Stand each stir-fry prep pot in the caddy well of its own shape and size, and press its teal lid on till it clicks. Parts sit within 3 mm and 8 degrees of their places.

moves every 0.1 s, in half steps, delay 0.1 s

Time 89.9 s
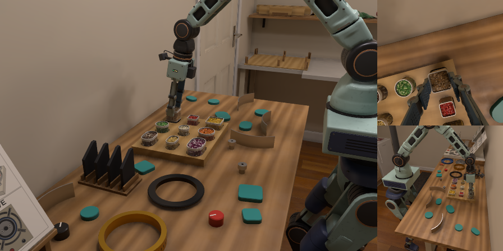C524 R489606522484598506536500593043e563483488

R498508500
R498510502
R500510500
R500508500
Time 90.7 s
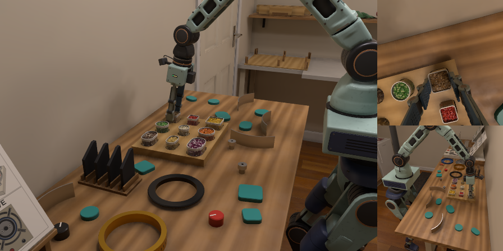C524 R488611522483598506536500593043e561485489

hold
hold
R500500500
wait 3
R500500500500500500520
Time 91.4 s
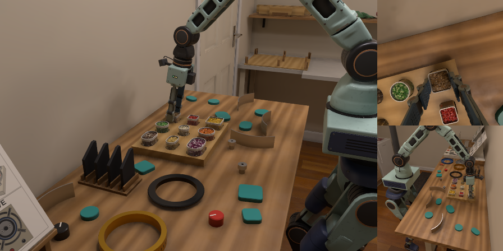C524 R488611522483598506536500593043e561485489

hold
hold
hold
hold
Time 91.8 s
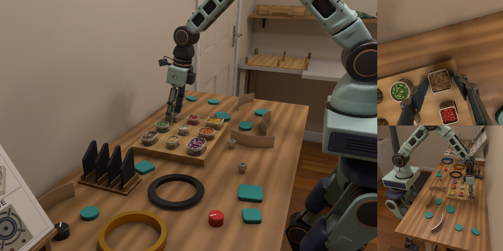C524 R488611522483598506536500593064e561485489

hold
R500482498
R500464500
R505450507
R513450521500500498500
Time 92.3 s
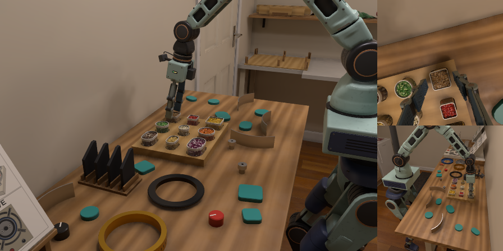C524 R489604522483598506536500593064e564482488

R526466543498500496500
R537486564497500494500
R544500575497500494500
R548504576497500494500
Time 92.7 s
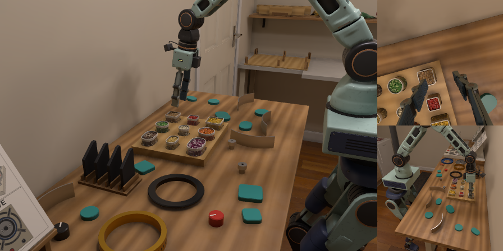C524 R496600535486599505536500593064e568481494

R548500578499500494500
R548498578499500494500
R550498576497500494500
R550498572497500494500
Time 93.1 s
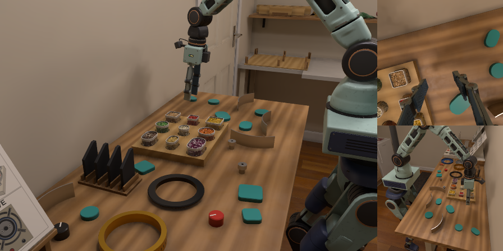C524 R507600552491600503536501593064e571482502

R552498572499500494500
R552498574499500494500
R550500574499500494500
R548500576499500494500
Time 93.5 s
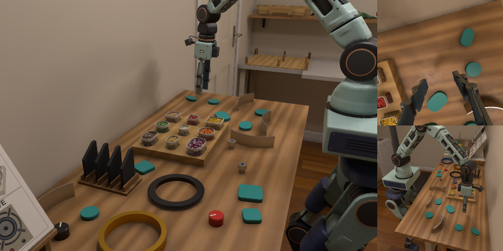C524 R518599568495600502536500593064e573484510

R548502578499500494500
R546504577497500494500
R538516564
R528532547499500496500
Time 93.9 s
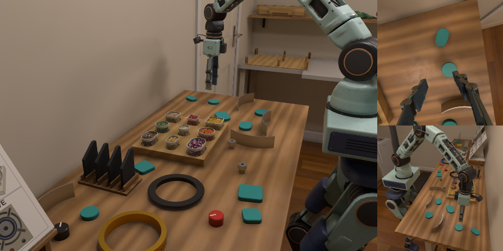C524 R528601584499600499536501593064e574490520

R515550524
R503560508
R498552502
R498536500
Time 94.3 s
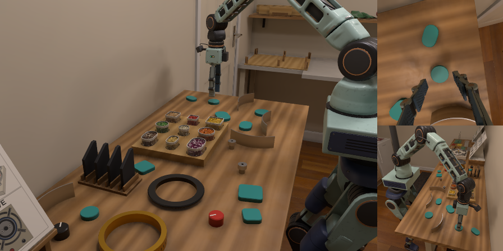C524 R530612587500600499536501593064e572497525

R498518502
hold
hold
hold
R500500498
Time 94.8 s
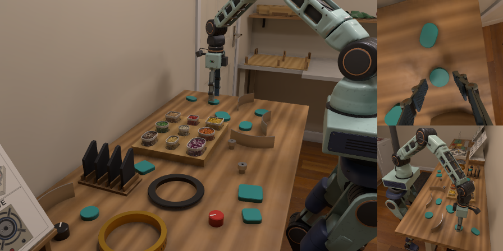C524 R530614587500600500536500593064e572498526

R500504498
R500506498
R500508498
R498508500
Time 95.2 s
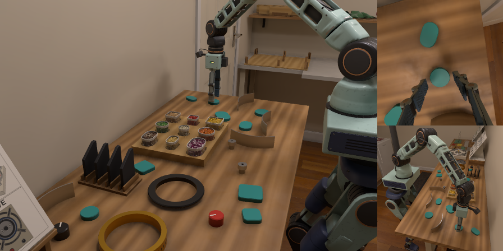C524 R530615587500600500536500593064e572498526

R498508500
R500508500
R500508498
R500508498
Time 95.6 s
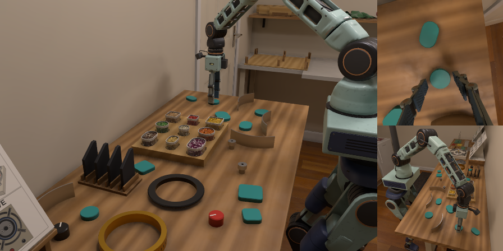C524 R529617587500600500536500593064e571499526

R500510500
R500510500
R500510500
R500508500
